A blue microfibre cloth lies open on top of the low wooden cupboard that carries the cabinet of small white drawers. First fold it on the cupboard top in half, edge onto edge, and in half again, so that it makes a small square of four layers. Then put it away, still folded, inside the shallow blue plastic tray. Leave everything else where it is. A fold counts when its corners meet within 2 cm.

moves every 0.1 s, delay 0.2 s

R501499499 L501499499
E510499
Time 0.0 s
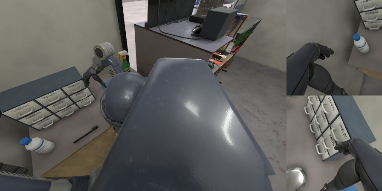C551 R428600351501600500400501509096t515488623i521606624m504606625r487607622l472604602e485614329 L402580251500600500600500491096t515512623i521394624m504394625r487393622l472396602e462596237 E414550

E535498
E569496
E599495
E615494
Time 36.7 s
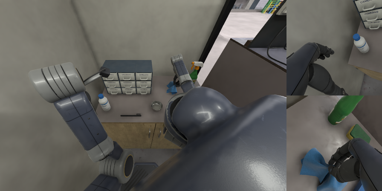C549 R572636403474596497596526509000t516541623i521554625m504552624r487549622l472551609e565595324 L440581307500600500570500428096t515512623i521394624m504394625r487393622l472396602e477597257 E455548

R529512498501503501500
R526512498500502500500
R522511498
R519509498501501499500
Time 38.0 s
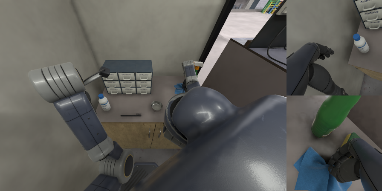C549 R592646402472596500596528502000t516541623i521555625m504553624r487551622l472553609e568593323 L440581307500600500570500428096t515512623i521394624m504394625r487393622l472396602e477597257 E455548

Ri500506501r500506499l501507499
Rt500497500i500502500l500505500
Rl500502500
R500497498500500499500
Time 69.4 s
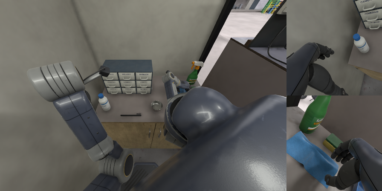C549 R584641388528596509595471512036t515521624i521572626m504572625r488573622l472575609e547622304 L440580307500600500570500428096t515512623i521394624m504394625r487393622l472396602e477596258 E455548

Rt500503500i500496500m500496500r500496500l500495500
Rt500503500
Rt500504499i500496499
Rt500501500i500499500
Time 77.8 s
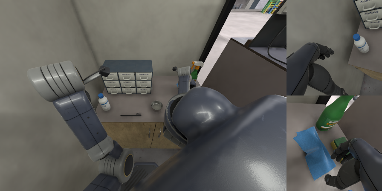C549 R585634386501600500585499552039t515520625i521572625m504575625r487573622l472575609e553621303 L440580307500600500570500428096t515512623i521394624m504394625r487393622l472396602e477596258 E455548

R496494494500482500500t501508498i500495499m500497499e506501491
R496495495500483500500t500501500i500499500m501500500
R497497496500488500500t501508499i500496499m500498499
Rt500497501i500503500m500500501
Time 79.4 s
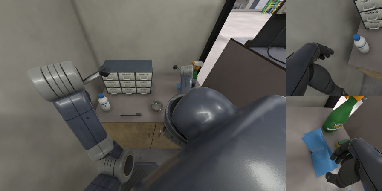C549 R583632388493600502586505551030t515524624i521570625m504569625r487570622l472572609e554619306 L440581307500600500570500428096t515512623i521394624m504394625r487393622l472396602e477596258 E455548

R501505504501516502500
R500506504501516502500e500495509
R500506503501515502500
R500506502500513501500
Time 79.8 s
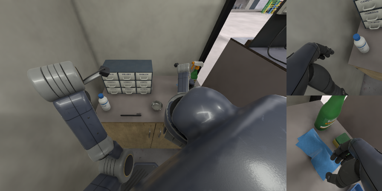C549 R583635390490599505596508528030t515524624i521570625m504569625r487570622l472572609e553617310 L440581307500600500570500428096t515512623i521394624m504394625r487393622l472396602e477597258 E455548

R501506501500512500500
R503508501500512500500
R506510501500511500500
R509509500500508500500
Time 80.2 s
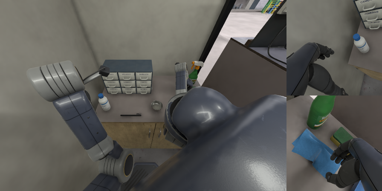C549 R583637391490599508599509510030t515524624i521570625m504569625r487570622l472572609e552616313 L440580307500600500570500428096t515512623i521394624m504394625r487393622l472396602e477596258 E455548

R509507500501504500500
R509505499501502500500
R509503498
R509502498
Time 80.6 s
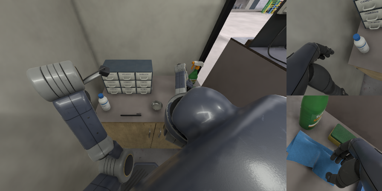C549 R587642392491599509600509497030t515524624i521570625m504569625r487570622l472572609e552615314 L440580307500600500570500428096t515512623i521394624m504394625r487393622l472396602e477596258 E455548

R508501498
R507501499
R507501499
R505500499
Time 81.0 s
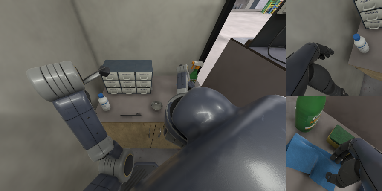C549 R590643392491599509600509497030t515524624i521570625m504569625r487570622l472572609e553614314 L440580307500600500570500428096t515512623i521394624m504394625r487393622l472396602e477596258 E455548

hold
hold
R490495496498498495500t500502500m500498500r500498500l500498500
R482491493497496489500t500505500i500496500m500495500r500495500l500495500
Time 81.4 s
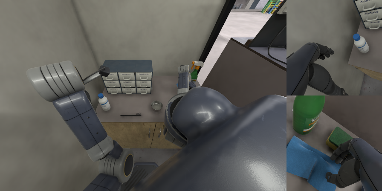C549 R592643392491599509600509497030t515524624i521570625m504569625r487570622l472572609e553614314 L440580307500600500570500428096t515512623i521394624m504394625r487393622l472396602e477596258 E455548

R479492492498496487500t500505500l500495500
R480495492499497488500t500504500m500496500r500496500l501496500
R480500491499499487500t500499500m500499500
R481504489500500487500t501506498i500498499m500498499
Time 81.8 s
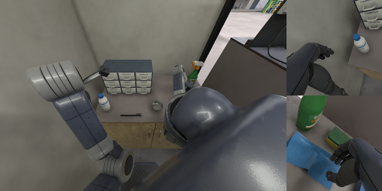C549 R586641390504600506600496501023t515528624i521567625m504565625r487566622l472568609e550617312 L440580307500600500570500428096t515512623i521394624m504394625r487393622l472396602e477596258 E455548

R485506491500500490500t500501500i500498500m500499500
R490507494500500493500t500505499i500499500m500499500
R496508496500500496500t501510497i500496499m500497499
R498508497500500498500t500498500i500499500m500501500e501501497
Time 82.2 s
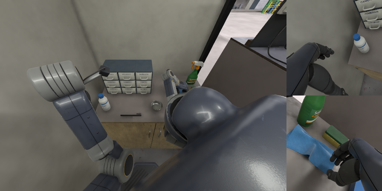C549 R579642387522597506598478502017t516532624i521564624m504563625r487564622l473566609e546621307 L440580307500600500570500428096t515512623i521394624m504394625r487393622l472396602e477596258 E455548

R500505498i500500501m500501500
Rt499493502m500502501
hold
hold
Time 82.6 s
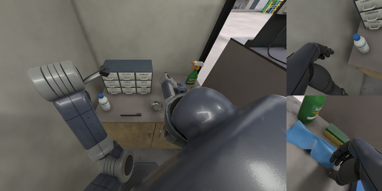C549 R578646386526596505597474502015t516533623i521563625m504563625r487564622l473566609e546622305 L440580307500600500570500428096t515512623i521394624m504394625r487393622l472396602e477596258 E455548

Rt500498501
R500500499
hold
Rt499497501
hold
R503501499
R505501498t499496501
R507501498
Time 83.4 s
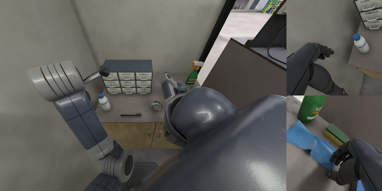C549 R578646386526596506597474502017t515532624i521564626m504564625r487564622l473566609e546622306 L440580307500600500570500428096t515512623i521394624m504394625r487393622l472396602e477596258 E455548

R508501498
R509502498
R508502498t500500499
R508501498t500501499
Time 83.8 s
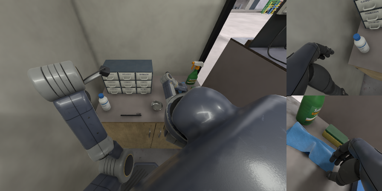C549 R581645386526597506597474502020t515528625i521564626m504564625r487564622l473566609e547622306 L441581307500600500570500428096t515512623i521394624m504394625r487393622l472396602e477596258 E455548

R507501498
R505500499t500501500
Rt500501500
hold
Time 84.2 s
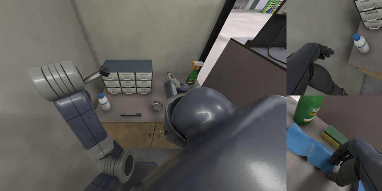C549 R584645386525597505597474502020t515529624i521564626m504564625r487564622l473566609e547622305 L441580307500600500570500428096t515512623i521394624m504394625r487393622l472396602e477596258 E455548

R500500498t500501500
Rt500498500i500503500m500503500r500503500l500503500
R502500499500498504500t500497500
R503500499499496509500t500495500i500504500m500504500r500504500l500504500
R504500499499496508500t499493500i500503500m500503500r500503500l500503500
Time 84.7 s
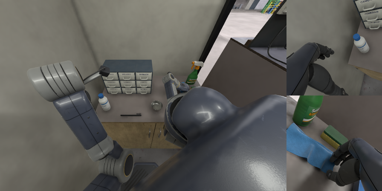C549 R584646386523597506597477503021t515530624i521566626m504566625r487566622l473568609e548622305 L440580307500600500570500428096t515512623i521394624m504394625r487393622l472396602e477596258 E455548

R504499500500496505500t499492500i500503500m500503500r500503500l500503500
R503499500500495504500t499491500i500504500m500504500r500504500l500504500
R503500500500495503500t499492500i500504500m500504500r500504500l500504500
R503499500500496502500t500492500i500504500m500504500r500504500l500504500
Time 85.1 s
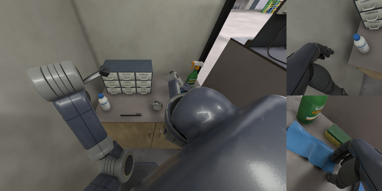C549 R585646386514599506599486509030t515524624i521569626m504569625r487569622l473571609e548622305 L440580307500600500570500428096t515512623i521394624m504394625r487393622l472396602e477596258 E455548

R503499500500496502500
R505498500500497504500t500495501
R507498499499499506500t500500501
R509497499499500507500t500504501
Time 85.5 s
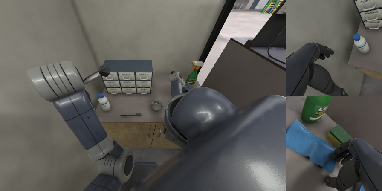C549 R587646387509599506598490516043t515516624i521573626m504573625r487574622l473576609e549622304 L440580307500600500570500428096t515512623i521394624m504394625r487393622l472396602e477596258 E455548

R508497499499500507500
R507498499499500506500t500504500
R507498499499500506500
R505499499499500506500
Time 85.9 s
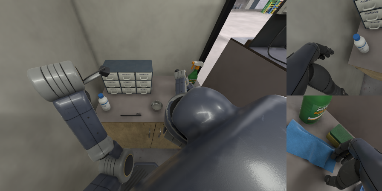C549 R590646387499600504599501516040t515518625i521573626m504574625r487574622l473576609e551620305 L440580307500600500570500428096t515512623i521394624m504394625r487393622l472396602e477596258 E455548

R504500499499500505500
R502500498500500503500
hold
hold
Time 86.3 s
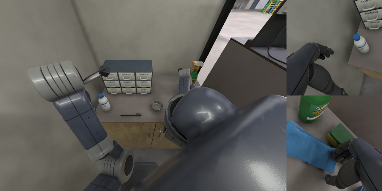C549 R591646387490599503598509516039t515519625i521573626m504574625r487574622l473576609e553618307 L440580307500600500570500428096t515512623i521394624m504394625r487393622l472396602e477596258 E455548

R500499499
R500498499t500505500i500495500m500496500r500496500l500496500
R499492499500499498500t500506500m500495500r500495500l500495500
R498485499499497497500t500506500i500494500m500495500r500495500l500495500
R497482498499492496500t500506500i500494500m500495500r500495500l500495500
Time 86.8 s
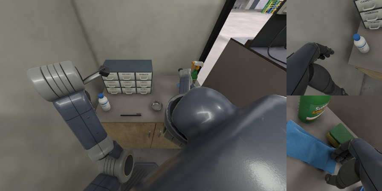C549 R591645387490600503598509516035t515522625i521571626m504572625r487572622l473574609e553618307 L440580307500600500570500428096t515512623i521394624m504394625r487393622l472396602e477596258 E455548

R496481498499487495500t500505500i500495500m500495500r500495500l500495500
R496483498499484495500t500505499m500498500r500493500l500493500
R496485498500483496500t501514496i500493498m500496499r500497500l500498500e506502492
R496487498500482498500t500504499i500497500m500499500
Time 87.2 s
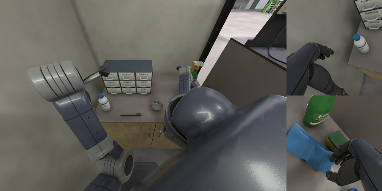C549 R590638386497600500595503531021t515529625i521564626m504565625r487566622l472567609e554618307 L440580307500600500570500428096t515512623i521394624m504394625r487393622l472396602e477596258 E455548

R496488498500482499500t500498501i500501500m500499500l500501500
R495489499501482500500
R494490500501482500500
R494491500500482500500
